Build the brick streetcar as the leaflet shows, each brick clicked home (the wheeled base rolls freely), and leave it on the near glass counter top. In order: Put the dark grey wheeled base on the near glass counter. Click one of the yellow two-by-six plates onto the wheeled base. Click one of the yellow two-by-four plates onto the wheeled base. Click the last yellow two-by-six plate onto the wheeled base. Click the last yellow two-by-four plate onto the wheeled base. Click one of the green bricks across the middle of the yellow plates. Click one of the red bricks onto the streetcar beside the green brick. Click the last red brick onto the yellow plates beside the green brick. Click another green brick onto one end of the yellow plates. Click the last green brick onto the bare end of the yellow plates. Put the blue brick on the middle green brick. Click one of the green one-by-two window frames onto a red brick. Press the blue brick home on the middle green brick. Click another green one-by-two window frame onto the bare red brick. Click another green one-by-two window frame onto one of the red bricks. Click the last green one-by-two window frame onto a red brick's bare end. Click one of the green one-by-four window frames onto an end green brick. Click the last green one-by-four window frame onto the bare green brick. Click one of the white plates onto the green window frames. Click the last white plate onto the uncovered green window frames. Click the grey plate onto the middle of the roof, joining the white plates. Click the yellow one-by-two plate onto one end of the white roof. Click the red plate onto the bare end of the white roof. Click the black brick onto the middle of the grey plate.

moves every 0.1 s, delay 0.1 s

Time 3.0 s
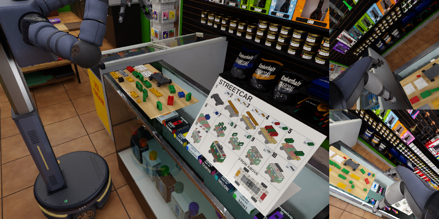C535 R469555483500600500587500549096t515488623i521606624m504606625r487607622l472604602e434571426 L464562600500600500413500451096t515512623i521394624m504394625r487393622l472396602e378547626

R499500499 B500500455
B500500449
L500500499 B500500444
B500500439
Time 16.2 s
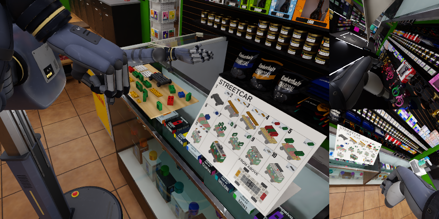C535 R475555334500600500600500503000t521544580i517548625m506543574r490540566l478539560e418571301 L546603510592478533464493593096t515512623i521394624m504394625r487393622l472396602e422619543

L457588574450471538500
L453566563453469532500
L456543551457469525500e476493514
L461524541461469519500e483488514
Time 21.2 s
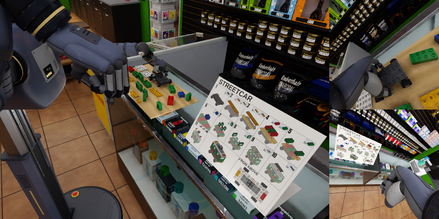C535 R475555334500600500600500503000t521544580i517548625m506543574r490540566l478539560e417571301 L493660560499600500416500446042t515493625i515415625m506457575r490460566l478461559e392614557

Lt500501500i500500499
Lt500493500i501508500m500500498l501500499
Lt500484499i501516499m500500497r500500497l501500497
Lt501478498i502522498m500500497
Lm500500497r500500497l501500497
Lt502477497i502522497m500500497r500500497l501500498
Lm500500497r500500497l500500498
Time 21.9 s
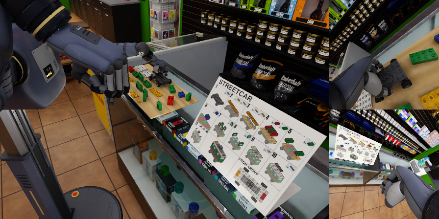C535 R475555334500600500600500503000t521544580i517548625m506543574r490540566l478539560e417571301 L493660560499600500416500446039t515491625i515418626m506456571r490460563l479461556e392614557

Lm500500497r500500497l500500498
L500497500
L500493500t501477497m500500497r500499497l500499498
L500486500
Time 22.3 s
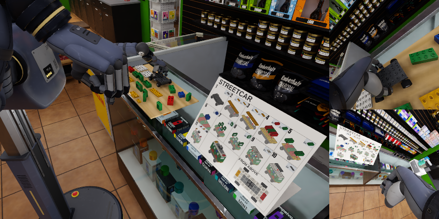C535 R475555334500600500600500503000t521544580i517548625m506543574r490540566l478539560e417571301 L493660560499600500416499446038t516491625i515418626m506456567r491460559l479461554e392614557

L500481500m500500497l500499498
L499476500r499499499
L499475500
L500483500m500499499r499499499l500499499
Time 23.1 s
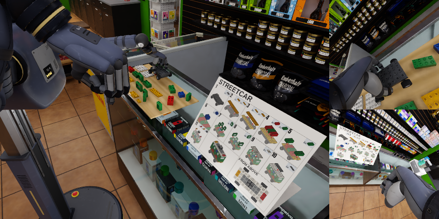C535 R475555334500600500600500503000t521544580i517548625m506543574r490540566l478539560e417571301 L493648560499600500416500446039t516491625i515418626m506455563r490458556l478458551e393610560

R502510505500499498500e487501495 L500490494
R505520510500499496500e475501491 L501483487
R507530515500498495500e469502490 L503483474
R509536518501497493500e464500491 L505488462
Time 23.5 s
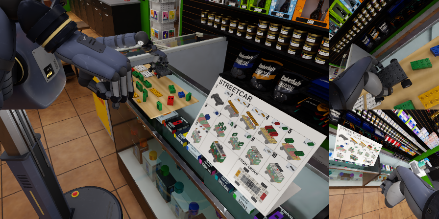C535 R477561337504600500600497504000t521544580i517548625m506543574r490540566l478539560e412571299 L493643556500600500416500446039t515491625i515418626m506455563r490457555l478458551e394610560

R512541520501496491500e457491490 L506494453
R513544522501496490500e455481492 L506497449
R512545524502496489500e460475496 L506499447
R511545524502495488500e471476499 L506500448
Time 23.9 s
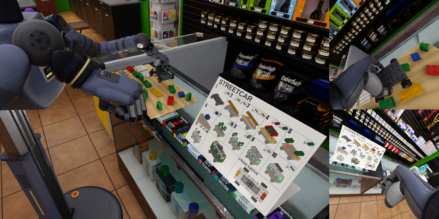C535 R482579346516599501598484509000t521544580i517548625m506543574r490540566l478539560e397569295 L496641536500600500416500446039t515491625i515418626m506455563r490457555l478458551e402615555

R511546524502495487500e483483500 L507500448
R512546524503494487500 L507500447
R513546524503494487500 L507500447
R512546523503494486500 L507500447
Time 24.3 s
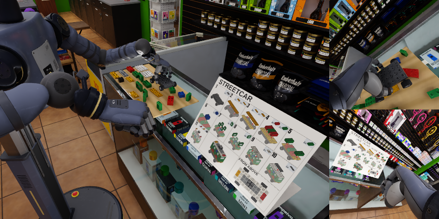C535 R488598356533594505593467516000t521544580i517548625m506543574r490540566l478539560e390563295 L498641514500600500416500446039t515491625i515418626m506455563r490457555l478458551e414622544

R511546525504494486500 L506500447
R509545527504494486500 L506500447500501500500e526506467
R505543531504494486500 L506500448e525504466
R500540534504494486500 L506500448e524503464
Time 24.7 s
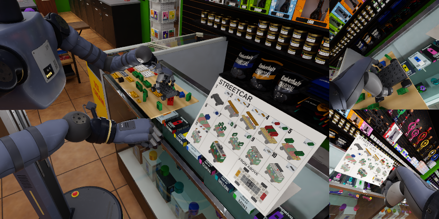C535 R493617367550586513583449522000t521544580i517548625m506543574r490540566l478539560e395573295 L501641491500600500415500447039t515491625i515418626m506455563r490457555l478458551e425627530

R495535539504495487500 L506500448
R491530542504495487500 L506499448
R488527543504495487500e499557521 L506502448
R486525544504495487500 L505506450
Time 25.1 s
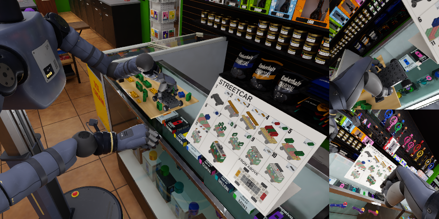C535 R491631385563574523570433524000t521544580i517548625m506543574r490540566l478539560e399596301 L504641468499600500415500447039t515491625i515418626m506455563r490457555l478458551e435628514

R486524544504495488500 L504516460
R486524544504495489500 L503525471
R487523544504495490500e488544534 L501530486
R487522542503496491500e491536534 L500529496
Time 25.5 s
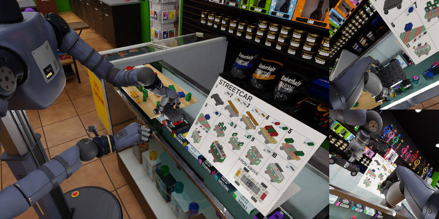C535 R485641404573561532556421524000t521544580i517548625m506543574r490540566l478539560e395620313 L506649452499600501415500447039t516491625i515418626m506455563r490457555l478458551e438629500

R489520537503497493500 L500525501
R490518532503497495500 L500518501
R492514526502497496500 L500509500
R494510519501498497500
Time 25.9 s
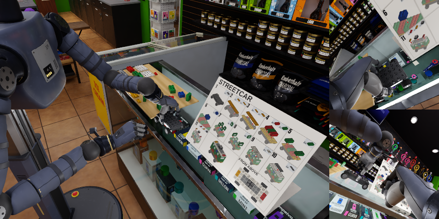C535 R481650419577552538547415523000t521544580i517548625m506543574r490540566l478539560e391633326 L506659453499600500415500447039t515491625i515418626m506455563r490457555l478458551e435632499

R497505510501499498500
R499502503
hold
R500499500
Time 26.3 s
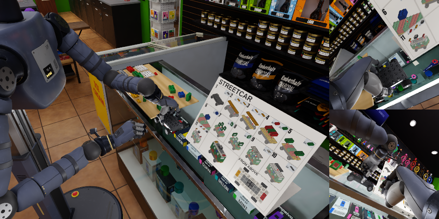C535 R480652423577550539545413522000t521544580i517548625m506543574r490540566l478539560e392636330 L506659452500600500415500447039t515491625i515418626m506455563r490457555l478458551e434632499

R500499500
L500500500t502477497
L500502500
L499505500
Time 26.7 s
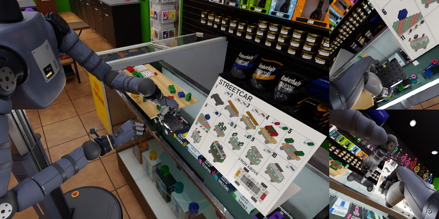C535 R480651423577550539545413522000t521544580i517548625m506543574r490540566l478539560e392636330 L506659452500600500415500447039t516491625i515418626m506455563r490457555l478458551e434632499

L499505500
L500504500
L500504500
L500503500e501499503
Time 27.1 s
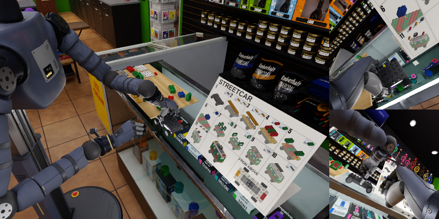C535 R480651423577550539545413522000t521544580i517548625m506543574r490540566l478539560e392636330 L506661452499600500415500447039t516490625i515418626m506455563r490457555l478458551e434633499

L500502500
hold
hold
Lt501483498i501517498
Lt500494500i500506500
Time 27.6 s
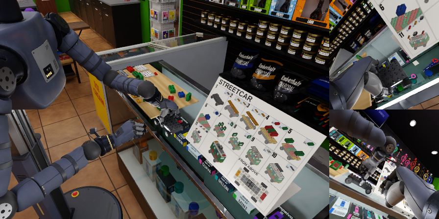C535 R480651423577550539545413522000t521544580i517548625m506543574r490540566l478539560e392636330 L506662452500600500415500447039t516491625i515418626m506455563r490457555l478458551e434632500

Lt500501500i500499500
Lt500502500i500498500
Lt500503500i500497500
Lt500504500i500496500
Lt500510500i500488500m500501505r500502504l500501504
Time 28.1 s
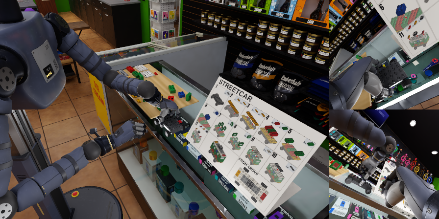C535 R480651423577550539545413522000t521544580i517548625m506543574r490540566l478539560e392636330 L506662452499600500415500447044t516494625i515415626m506455563r490457555l478458551e434632500

Li500490500m500500506l500501503
Lt499505500m500500506r500502507l501502505
Lm500500506r500500504l500500503
Lm500501505r500500504l500500503
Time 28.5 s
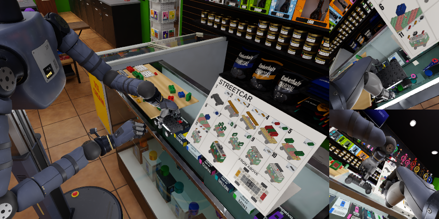C535 R480651423577550539545413522000t521544580i517548625m506543574r490540566l478539560e392636330 L506662452499600500415500447058t515503625i515404626m506456570r490459562l478460555e434632500

L500498500l500500502
L500497500r500500502
L500493500r500500502l501500501
L500488500l501500501
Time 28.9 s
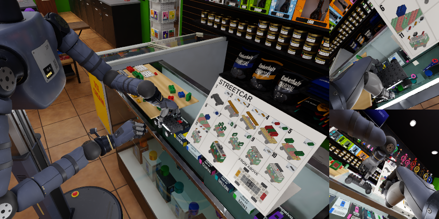C535 R480651423577550539545413522000t521544580i517548625m506543574r490540566l478539560e392636330 L506661452499600500415500447057t515503625i515404626m506457574r490459565l478460558e434632500

L500482500r500501501
L499479502l500501501
L497483510
L495490521
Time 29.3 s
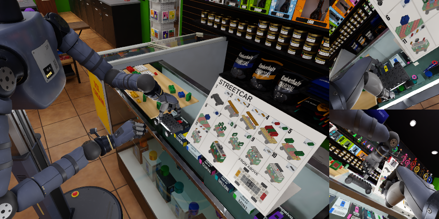C535 R480651423577550539545413522000t521544580i517548625m506543574r490540566l478539560e392636330 L505653453500600500415500447057t515503625i515404626m506457574r490460566l479461559e436631500

L492495531
L490496539500499500500
L489497545e485500537
L488498547e482498541
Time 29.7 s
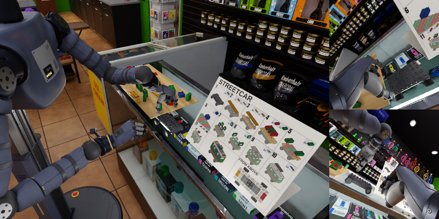C535 R480651423577550539545413522000t521544580i517548625m506543574r490540566l478539560e392636330 L502651467500600500416500446057t515503625i515404626m506457574r490460566l478461559e432631509

L488498549e479496540
L488497550500499500500e476495538
L487497550e475493537
L487498549500499500500e474491536
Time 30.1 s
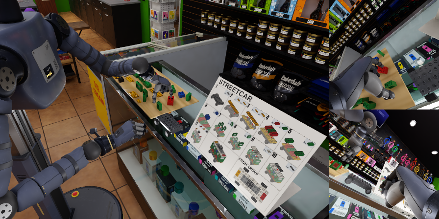C535 R480651423577550539545413522000t521544580i517548625m506543574r490540566l478539560e392636330 L497650488500600500416500446057t515503625i515404626m506457574r490460566l478461559e423630527

L488498549e473489535
L488497548500499500500e472486533
L489498545e473485530
L490498541500499500500e475484527
